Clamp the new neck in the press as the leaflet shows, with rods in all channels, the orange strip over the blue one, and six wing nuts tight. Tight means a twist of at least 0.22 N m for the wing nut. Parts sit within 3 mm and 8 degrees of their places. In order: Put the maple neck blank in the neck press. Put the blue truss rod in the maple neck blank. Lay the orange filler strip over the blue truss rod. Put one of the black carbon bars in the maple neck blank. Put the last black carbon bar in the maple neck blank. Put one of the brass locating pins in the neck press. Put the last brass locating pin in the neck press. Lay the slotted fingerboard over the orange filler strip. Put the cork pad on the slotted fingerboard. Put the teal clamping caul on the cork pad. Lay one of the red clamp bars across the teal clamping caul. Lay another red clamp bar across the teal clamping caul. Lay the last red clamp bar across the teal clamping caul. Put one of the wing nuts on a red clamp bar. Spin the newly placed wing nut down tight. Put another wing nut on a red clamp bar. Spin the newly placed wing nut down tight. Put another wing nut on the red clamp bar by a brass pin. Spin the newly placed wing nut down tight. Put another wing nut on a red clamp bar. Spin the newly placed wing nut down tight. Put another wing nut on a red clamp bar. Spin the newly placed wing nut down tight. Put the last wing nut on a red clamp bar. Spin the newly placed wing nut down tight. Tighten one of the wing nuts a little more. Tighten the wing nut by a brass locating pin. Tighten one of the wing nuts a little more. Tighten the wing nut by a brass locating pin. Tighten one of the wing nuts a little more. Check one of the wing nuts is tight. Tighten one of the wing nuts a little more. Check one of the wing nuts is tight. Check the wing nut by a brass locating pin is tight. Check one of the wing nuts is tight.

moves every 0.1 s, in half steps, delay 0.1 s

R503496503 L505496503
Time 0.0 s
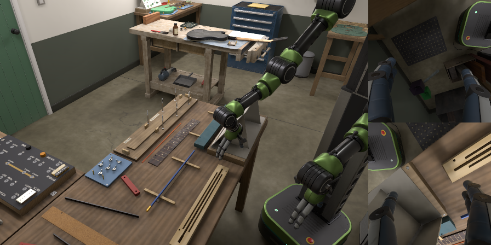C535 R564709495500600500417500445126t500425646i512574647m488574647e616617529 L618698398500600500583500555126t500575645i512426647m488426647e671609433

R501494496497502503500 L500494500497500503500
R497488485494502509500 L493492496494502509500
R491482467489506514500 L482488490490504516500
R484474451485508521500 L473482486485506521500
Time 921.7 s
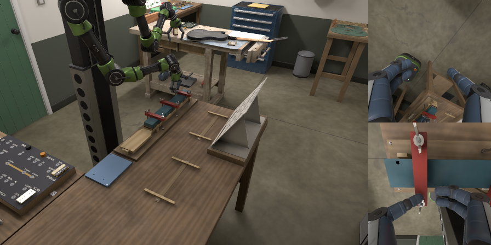C535 R494704636500600499460499408020t500480630i512517630m488518630e410651582 L489658769500600500600500502072t500545645i512457646m488456646e446649700

R484500496500534500500
R482498496500534500500
R482498498500534500500
R482498498500536500500
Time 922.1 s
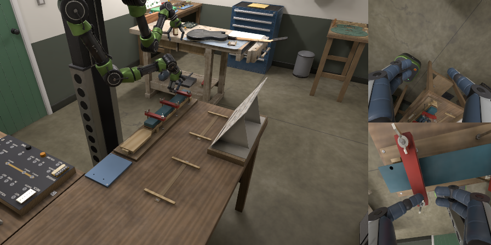C535 R493704636500600499442499418020t500480630i512517630m488518630e407653581 L489658769500600500600500502072t500545645i512457646m488456646e446649700

R484498498500532498500
R486498499500522498500
Rt500507496
hold
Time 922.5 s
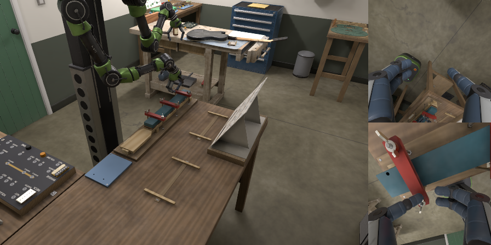C535 R492704636500600499429499429020t500480630i512517630m488518630e404653581 L489658769500600500600500502072t500545645i512457646m488456646e446649700

Rt500508496
hold
hold
R498498502500496500500
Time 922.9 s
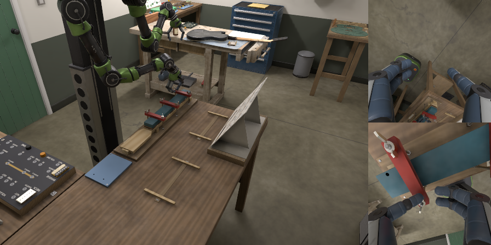C535 R492704636500600499429499430020t500480630i512517630m488518630e404653581 L489658769500600500600500502072t500545645i512457646m488456646e446649700

R505498505500492500500
R509490506500486500500
R507482504500484500500
R506474501500480498500
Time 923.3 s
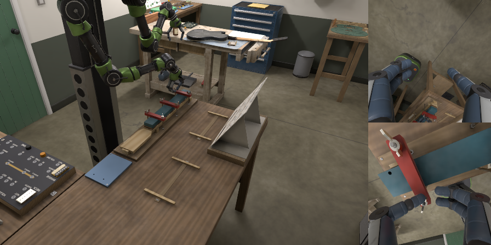C535 R493703637500600499432499427015t500485628i512517630m488518630e406653582 L489658769500600500600500502072t500545645i512457646m488456646e446649700

R506472501500476498500t500501499
R511476498500468500500t500496502
R517482496500460500500t500494503
R527488490500454500500
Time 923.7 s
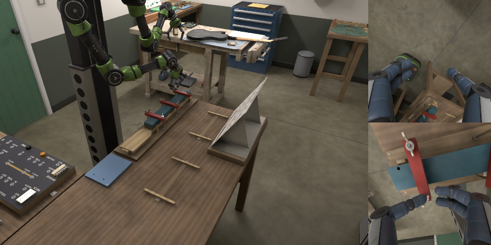C535 R495699637500600499444499417015t500485627i512517630m488518630e408652582 L489658769500600500600500502072t500545645i512457646m488456646e446649700

R538490486500452500500
R547494482500450500500
R556496478502450500500
R561498475502450500500
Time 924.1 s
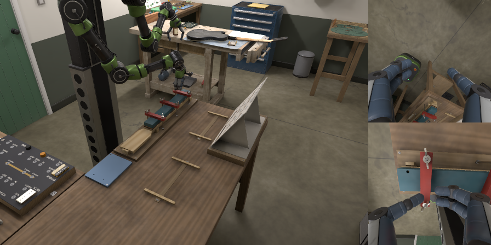C535 R502698635500600499469499405019t500482629i512517630m488518630e416649583 L489658769500600500600500502072t500545645i512457646m488456646e446649701

R565498474500450500500
R564498473500452500500
R561498477500452500500
R553500481502452500500
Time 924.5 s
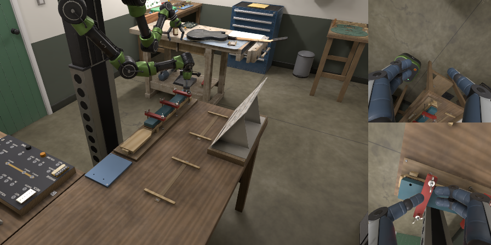C535 R513698631500600499497499400019t500482629i512517630m488518630e429642585 L489658769500600500600500502072t500545645i512457646m488456646e446649701

R546502486500450500500
R535504492500450498500
R523504497500452498500
R511504498500466500500
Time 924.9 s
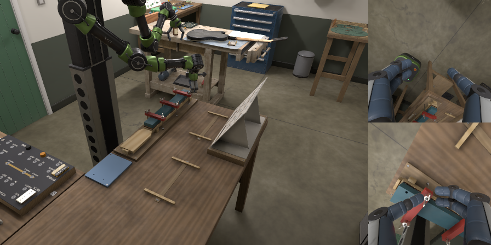C535 R521699629501600499526499403019t500482629i512517630m488518630e442631586 L489658769500600500600500502072t500545645i512457646m488456646e446649700

hold
R498498500500494500500
R496498499
hold
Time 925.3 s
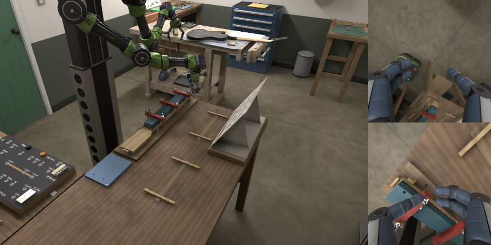C535 R522700629501600499537499407019t500482629i512517630m488518630e447625588 L489658769500600500600500502072t500545645i512457646m488456646e446649700

hold
R497500497
R495502495
R494506492
R492508492
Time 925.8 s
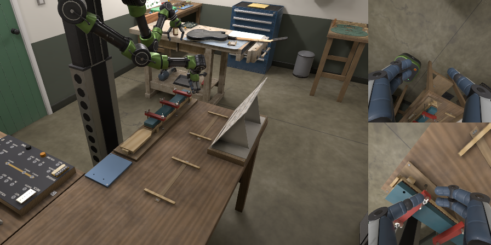C535 R522700628501600499537499407019t500482629i512517630m488518630e447625587 L489658769500600500600500502072t500545645i512457646m488456646e446649700

R494510492
R493512494
R495512497
R495510497
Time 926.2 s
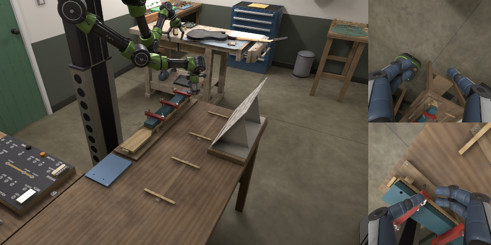C535 R521702627501600499537499407019t500482629i512517630m488518630e447626587 L489658769500600500600500502072t500545645i512457646m488456646e446649701

R497508497
R497506497
hold
hold
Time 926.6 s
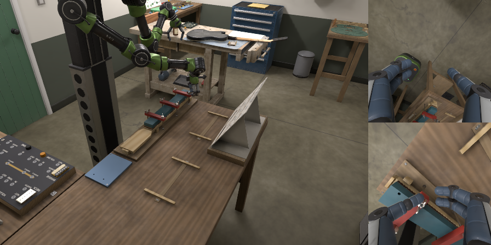C535 R521704627501600499537499407019t500482629i512517630m488518630e447626587 L489658769500600500600500502072t500545645i512457646m488456646e446649701

hold
hold
hold
R496498501
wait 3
R495496497
R494498492500502500500
R491498488500506500500
